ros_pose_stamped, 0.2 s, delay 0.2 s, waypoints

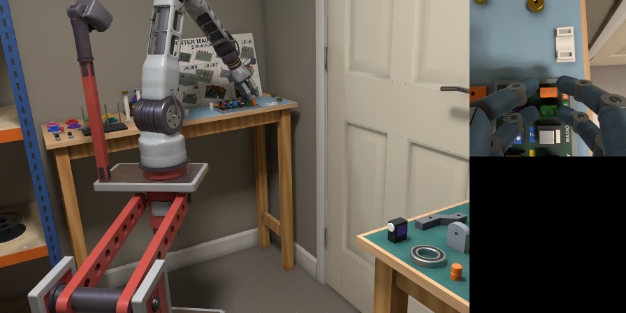R 828 -237 903, 34 -34 -88, -82 -57 -10, 17, tips 18 -17 147, 18 17 147, -18 17 147, -18 -18 147. Base. Camera -1072 -509 1272, 93 18 -32, 17 -98 -6
pose: {position: {x: 0.8281, y: -0.2366, z: 0.9029}, orientation: {x: 0.854, y: -0.459, z: 0.235, w: 0.071}}
gripper: {position: 0.0173}
thumb: {thumb_x: 0.0183, thumb_y: -0.0167, thumb_z: 0.1467}
index: {index_x: 0.0184, index_y: 0.0166, index_z: 0.1468}
middle: {middle_x: -0.0184, middle_y: 0.0171, middle_z: 0.1469}
ring: {ring_x: -0.0184, ring_y: -0.0184, ring_z: 0.1470}
base: {forward: 0.0000, left: 0.0000, turn_left: 0.000}

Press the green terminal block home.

pose: {position: {x: 0.8281, y: -0.2366, z: 0.9189}, orientation: {x: 0.852, y: -0.459, z: 0.240, w: 0.075}}
thumb: {thumb_x: 0.0183, thumb_y: -0.0164, thumb_z: 0.1470}
index: {index_x: 0.0184, index_y: 0.0167, index_z: 0.1473}
middle: {middle_x: -0.0184, middle_y: 0.0173, middle_z: 0.1469}
ring: {ring_x: -0.0184, ring_y: -0.0167, ring_z: 0.1465}
base: {forward: 0.0001, left: -0.0001, turn_left: 0.001}
